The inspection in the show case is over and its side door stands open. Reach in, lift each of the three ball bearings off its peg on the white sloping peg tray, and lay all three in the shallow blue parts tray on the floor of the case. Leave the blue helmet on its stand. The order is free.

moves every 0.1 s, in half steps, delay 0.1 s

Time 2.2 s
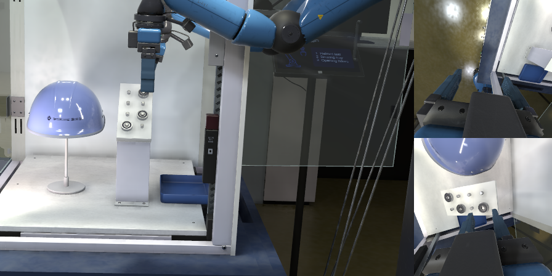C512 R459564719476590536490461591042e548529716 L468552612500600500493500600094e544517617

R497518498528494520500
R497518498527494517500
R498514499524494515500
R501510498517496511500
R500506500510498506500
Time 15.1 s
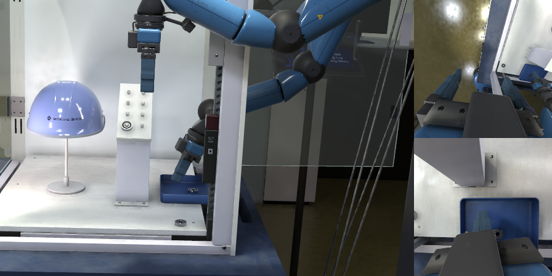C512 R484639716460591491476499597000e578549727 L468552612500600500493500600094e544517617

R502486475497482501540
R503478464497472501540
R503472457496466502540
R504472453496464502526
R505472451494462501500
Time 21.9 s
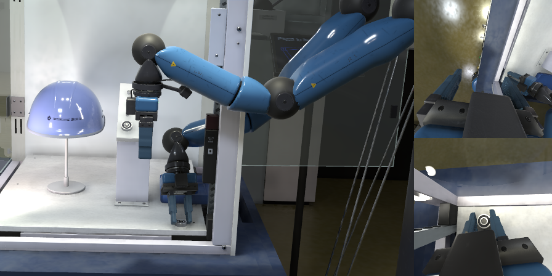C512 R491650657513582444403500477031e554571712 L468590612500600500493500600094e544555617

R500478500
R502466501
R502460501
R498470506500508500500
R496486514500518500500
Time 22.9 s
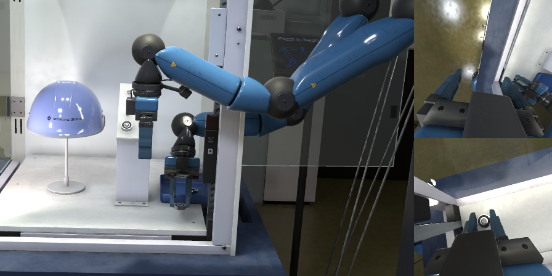C512 R488640665498582443400500504031e566581718 L468590612500600500493500600094e544555617

R492494550500536500500
R493494552500536500500
R493496557500536500500
R493496557500536500500
R494496558500538500500
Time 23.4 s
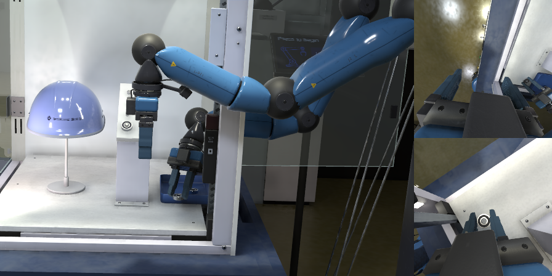C512 R486638679479582447407500538031e577586724 L468590612500600500493500600094e544555617

R494498558500538500500
R493500560502536501500
R496500559502536501500
R496502559500536500500
R497502557500536500500
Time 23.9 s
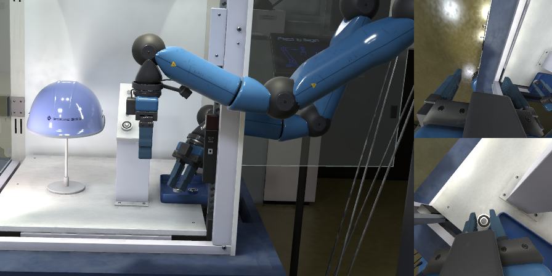C512 R485638695461582458426500568031e587590728 L468590612500600500493500600094e544555617

R496502554500538500500
R499502551500536500500
R498502548500536500500
R498504544500536500500
R501506536502534501500
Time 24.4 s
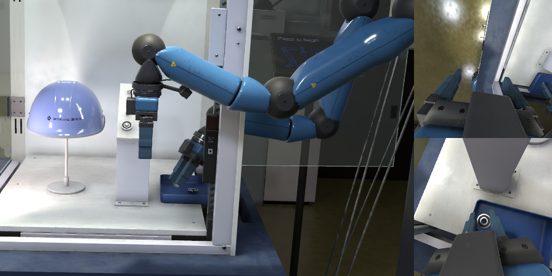C512 R484638710449582473454501589031e594591729 L468590612500600500493500600094e544555617

R500504526502528501500
R500502514500518500500
R500502507500510500500
hold
R502500501500502500500
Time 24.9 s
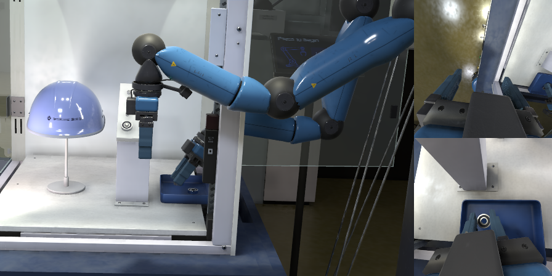C512 R484639716444582485475500597031e596592729 L468590612500600500493500600094e544555617

hold
hold
hold
R500516500
R500532500
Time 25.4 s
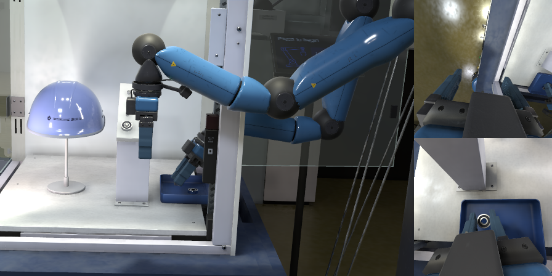C512 R484640716444582486476500597031e597592729 L468590612500600500493500600094e544555617

R500536500
R500530500
R502520501
R502512501500500500515
R502506501500500500510
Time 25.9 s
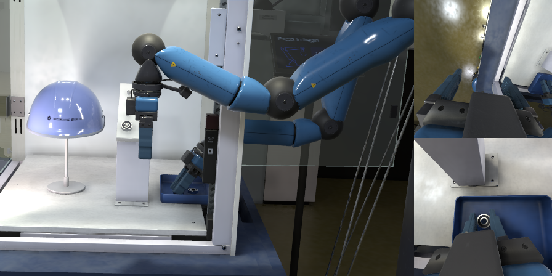C512 R484648716444582486476500597031e596592729 L468590612500600500493500600094e544555617

R500500500
hold
hold
hold
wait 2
R498478492507498497500
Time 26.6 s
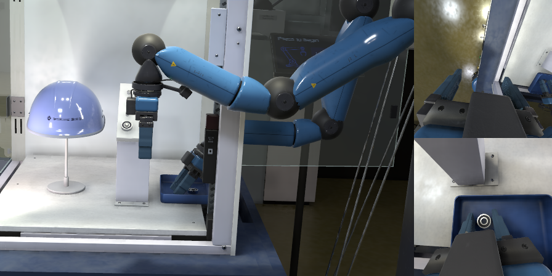C512 R484648716444582486476500597041e596592729 L468590612500600500493500600094e544555617

R496456483516496493500
R495436473523496493500
R494422468526496493500
R492412464526494493500
R493412462524494492500
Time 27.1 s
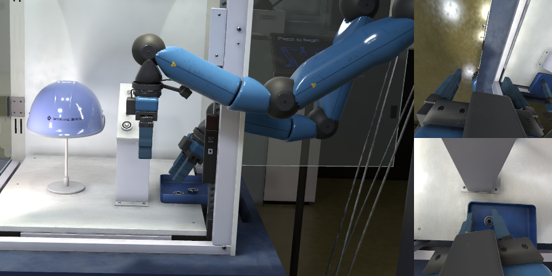C512 R483633710449586499472484595041e592591727 L468590612500600500493500600094e544555617

R493410462522494491500
R492410464521496492500
R485412464520496494500
R476412466520494494500
R463418469521494492500
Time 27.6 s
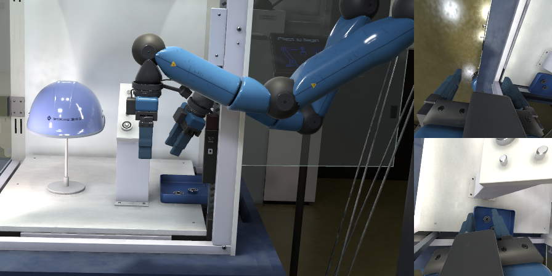C512 R479609700454588515466467588041e578586718 L468590612500600500493500600094e544555617

R449426473524496492500
R433440479527494491500
R421452486527494491500
R415464492527494491500
R418476498526494493500
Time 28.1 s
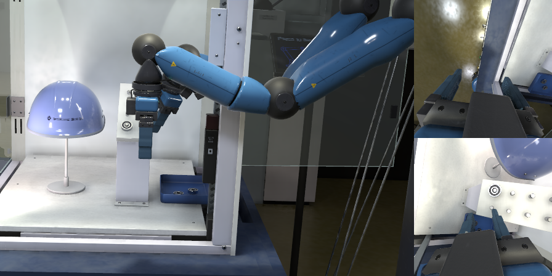C512 R462592695461586534458451576041e556571706 L468590612500600500493500600094e544555617

R436486500522494495500
R460492501514496497500
R478496501507496500500
R489498503
R496500500500500500500
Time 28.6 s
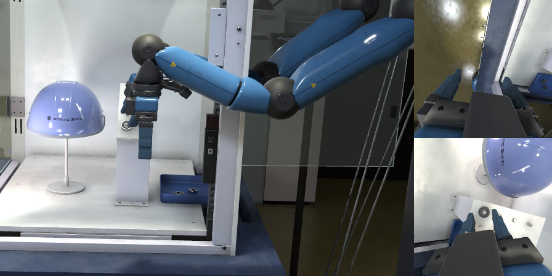C512 R449589695463581545453442566041e543556700 L468590612500600500493500600094e544555617

hold
hold
hold
R495512508
R489524514
R486526515
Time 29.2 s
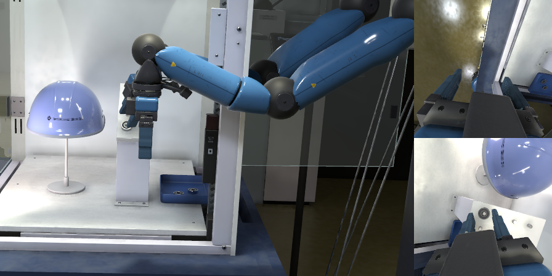C512 R448590695463581545453442566041e542555700 L468590612500600500493500600094e544555617

R490522512
R492516509
R496510507
hold
hold
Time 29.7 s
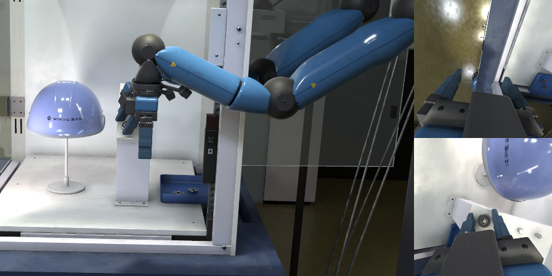C512 R445595698463581545453442566041e541554702 L468590612500600500493500600094e544555617

R501498498500500500460
hold
hold
R500500500
hold
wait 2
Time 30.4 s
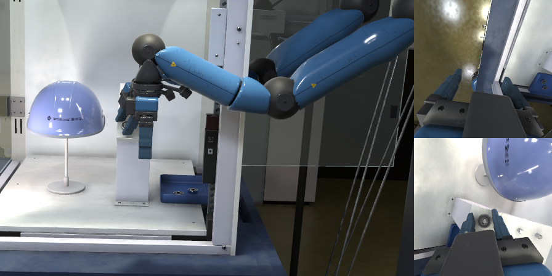C512 R445596698463581545453442566038e541554702 L468590612500600500493500600094e544555617

hold
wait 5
R503500499
hold
hold
R503494495
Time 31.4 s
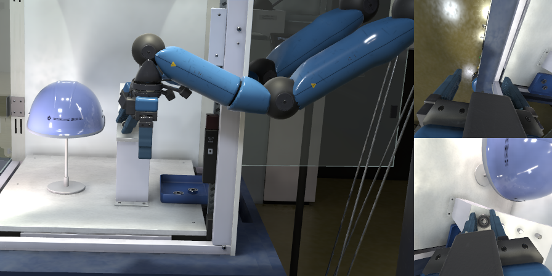C512 R445595698463581545453442566031e541554702 L468590612500600500493500600094e544555617

R504488490
R504482486
R506480483
R512478484
R519478488
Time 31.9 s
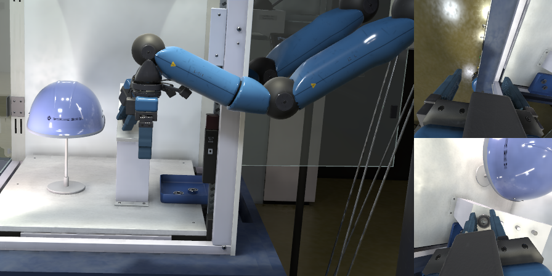C512 R446592695463581545453442566031e541553700 L468590612500600500493500600094e544555617

R534482498494502501500
R551486506486506503500
R572492517477512502500
R587500524473514502500
R587516534471514501500
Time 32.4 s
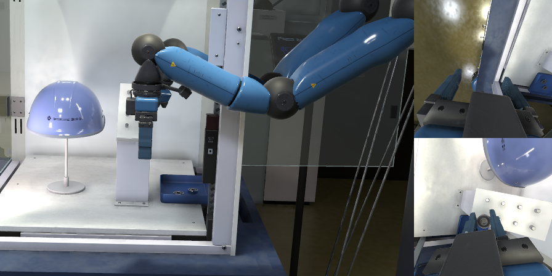C512 R460588696463586536458450576031e549564703 L468590612500600500493500600094e544555617

R580534541473514502500
R566554549476514501500
R550568553478512501500
R535576553480510502500
R525580554480510502500
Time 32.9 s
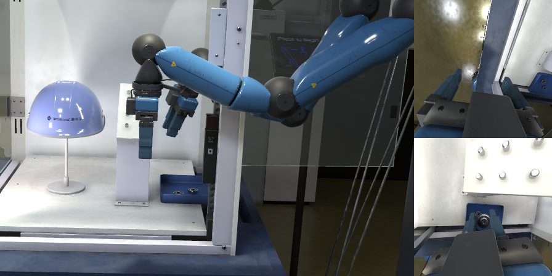C512 R478602708465592519468469590031e567580716 L468590612500600500493500600094e544555617

R518582554483510501500
R513582555483508501500
R507582556482508503500
R504580554482510503500
R502576553480510502500
